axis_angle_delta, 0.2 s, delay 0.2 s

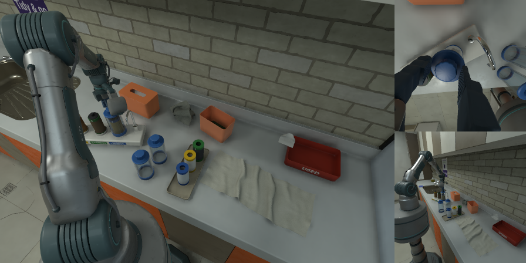R 446 436 210, 0 0 -100, -27 -96 0, 56. Base. Camera 49 -263 901, 56 33 -76, 53 -85 1

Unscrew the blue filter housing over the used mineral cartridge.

position: -1.4 1.0 -0.1; rotation: 0.00 0.01 -1.00 37.1
base: 0.0 0.0 0.0
